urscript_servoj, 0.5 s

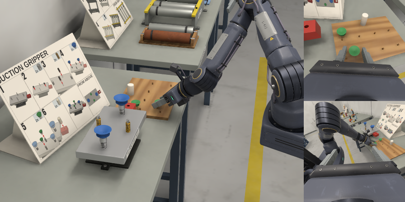R joints 18 17 4 102 48 89 68, 394 -136 321, -13 95 -27, 98 8 -20, 110. L joints -45 78 -67 124 157 52 59, 530 225 40, 78 4 -62, 5 -100 0, 48. Torso joints 523. Camera -351 1575 951, 49 -72 -49, -82 -57 1
servoj([0.3070, 0.3040, 0.0645, 1.7808, 0.8298, 1.5605, 1.1950]) # right
rq_move(0) # right
servoj([-0.7884, 1.3677, -1.1745, 2.1704, 2.7447, 0.9065, 1.0216]) # left
rq_move(144) # left
set_torso([0.523])

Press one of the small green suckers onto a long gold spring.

servoj([-0.7888, 1.3655, -1.1755, 2.1693, 2.7414, 0.9033, 1.0222]) # left
rq_move(215) # left
